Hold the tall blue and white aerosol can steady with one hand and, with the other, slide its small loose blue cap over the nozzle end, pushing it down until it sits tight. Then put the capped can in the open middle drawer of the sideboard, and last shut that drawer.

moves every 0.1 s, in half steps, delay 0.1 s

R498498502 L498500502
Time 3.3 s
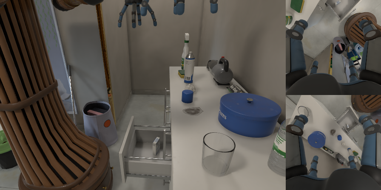C524 R529492403500600500512500599195t500390679i609500679m500609679r391500679e454465346 L490507537500600500489500401195t500610679i610500679m500390679r390500679e450471448

R498502502 L498504502
R496516503e503520504 L498516502e502520502
R496532503e503536504 L497534505e502538502
R498546502e503548504 L498546502e502550502
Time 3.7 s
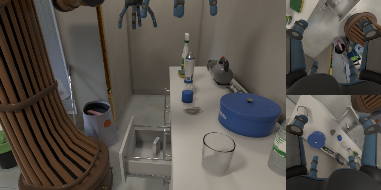C524 R529495403500600500512500599195t500390679i609500679m500609679r391500679e454467346 L490510537500600500489500401195t500610679i610500679m500390679r390500679e450472448

R499550504e503552504 L498552502e502554502
R499554504e503554504 L498554502e500556500
R498548502e503550504 L496550503e500550502
R496540503e503546504 L496540503e502544502
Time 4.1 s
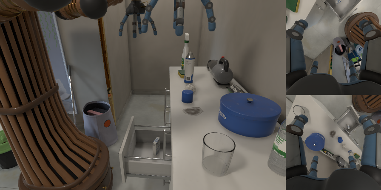C524 R529506404500600500512500599195t500390679i609500679m500609679r391500679e454478346 L491522537500600500489500401195t500610679i610500679m500390679r390500679e450484448

R496526503e505536505 L498528502e504536501
R496512503 L498512502
hold
hold
